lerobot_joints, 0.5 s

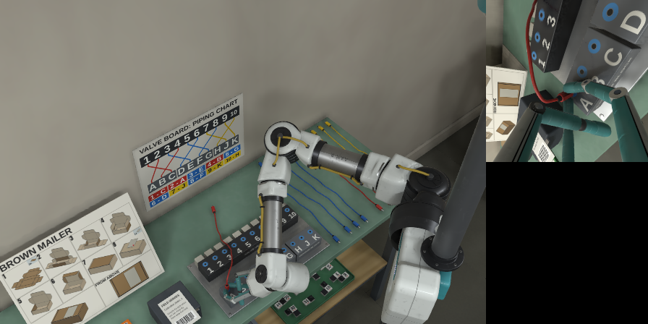R joints 91 16 -119 119 -143 87 154, 496 -26 67, 67 -10 -73, -56 58 -60, 37, tips 0 53 154, 9 -5 198, -8 7 200. Torso joints 402. Base. Camera 153 752 1565, 23 -63 -74, -95 -32 -2
{"j1.pos": 90.8, "j2.pos": 15.6, "j3.pos": -118.7, "j4.pos": 118.7, "j5.pos": -143.1, "j6.pos": 87.4, "j7.pos": 153.7, "grip.pos": 21, "thumb_x.pos": 0.0, "thumb_y.pos": 53.4, "thumb_z.pos": 154.4, "index_x.pos": 9.4, "index_y.pos": -5.2, "index_z.pos": 197.9, "middle_x.pos": -7.8, "middle_y.pos": 7.1, "middle_z.pos": 200.4, "t1.pos": 402.2, "forward.pos": 0.0, "left.pos": 0.0, "turn_left.pos": 0.0}

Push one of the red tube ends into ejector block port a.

{"j1.pos": 90.6, "j2.pos": 15.8, "j3.pos": -119.0, "j4.pos": 118.4, "j5.pos": -143.5, "j6.pos": 87.1, "j7.pos": 153.5, "grip.pos": 13, "thumb_x.pos": 0.0, "thumb_y.pos": 53.3, "thumb_z.pos": 154.5, "index_x.pos": 3.5, "index_y.pos": -1.2, "index_z.pos": 197.1, "middle_x.pos": 3.0, "middle_y.pos": 4.6, "middle_z.pos": 197.1, "t1.pos": 402.1, "forward.pos": -0.2, "left.pos": 0.0, "turn_left.pos": 0.0}
